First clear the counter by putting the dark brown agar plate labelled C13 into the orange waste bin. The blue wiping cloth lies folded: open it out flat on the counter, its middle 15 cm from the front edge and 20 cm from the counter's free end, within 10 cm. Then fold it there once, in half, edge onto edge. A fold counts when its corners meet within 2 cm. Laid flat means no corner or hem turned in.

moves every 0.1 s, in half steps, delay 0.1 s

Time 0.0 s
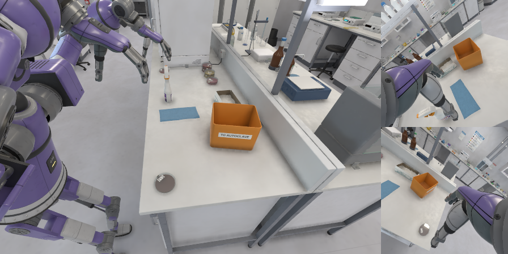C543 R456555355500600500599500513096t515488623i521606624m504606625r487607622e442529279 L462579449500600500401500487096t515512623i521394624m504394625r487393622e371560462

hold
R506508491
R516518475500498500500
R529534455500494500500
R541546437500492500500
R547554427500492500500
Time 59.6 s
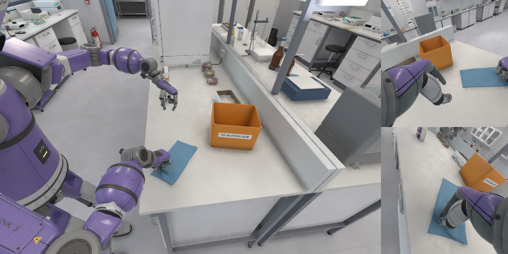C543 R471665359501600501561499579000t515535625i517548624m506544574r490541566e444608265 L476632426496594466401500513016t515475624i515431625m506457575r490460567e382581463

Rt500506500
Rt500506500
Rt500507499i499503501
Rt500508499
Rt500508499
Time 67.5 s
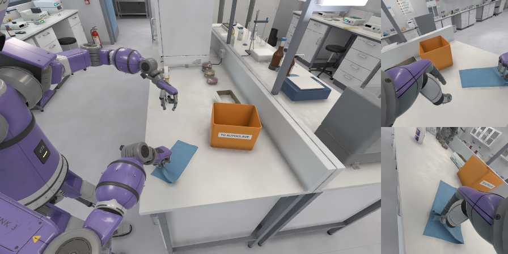C543 R472660359501600501561499579000t515539623i517552624m506545563r490543556e446605265 L476632426496594466401500513016t515475624i515431625m506457575r490460567e382581463

R500500500
hold
R501496498t501508497 L501500496
R505486491500504500500 L509502480
R514472484500508500500i501493497 L519504460500502500500
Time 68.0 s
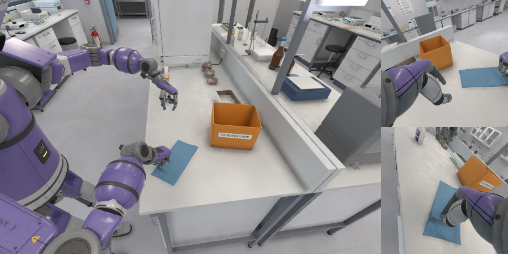C543 R472659359501600501561499579000t515541623i517551624m506545563r490543556e446604264 L476632425496594466401500512016t515475624i515431625m506457575r490460567e383582462

R522460480500512500500t500501501i500500501m500499512r500497510 L530506434500504500500
R526452480500514500500 L539508414502504501500
R535448481500516500500t500502501 L545510404502504501500
R542446479500518500500t500501500i500499500 L548510402500504500500e575520468
R549454475500518500500t501506498i501494498m500500499r500500499 L545514405
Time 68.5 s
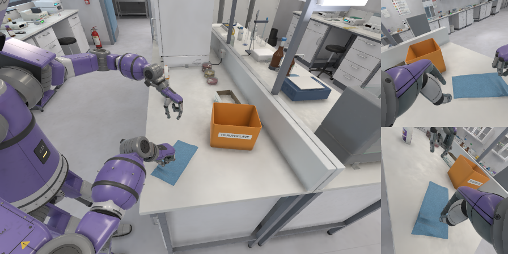C543 R479648354501600501570499571000t515540625i517552625m506544574r490540566e448598261 L485634405494594467401499516016t515475624i515431625m506457575r490460567e398587456

R544468478500514500500m500500497r500500497 L533514427500502500500
R524486487t501507498i501493498 L515508463
Rt501504499i501496499m500500497r500500497
R499500502m500500497r500501498
Rm500500497r500501498 L499500502
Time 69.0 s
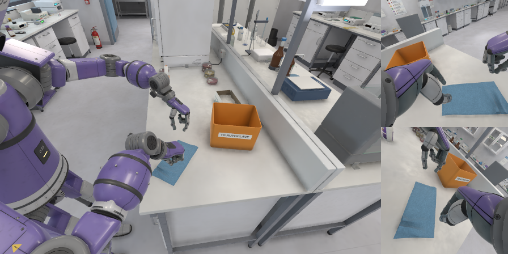C543 R486642350501600501576499565000t515540624i517552626m506544571r490540563e448595260 L490636393493594467401499517016t515475624i515431625m506457575r490460567e405590452

hold
R501500498t500503499i500498499 L500500500
Rt500495500i499506501m500500502r500500501
Rt500485500i498516501m500500504r500499504
Rt500482500i498521501m500500505r500499505
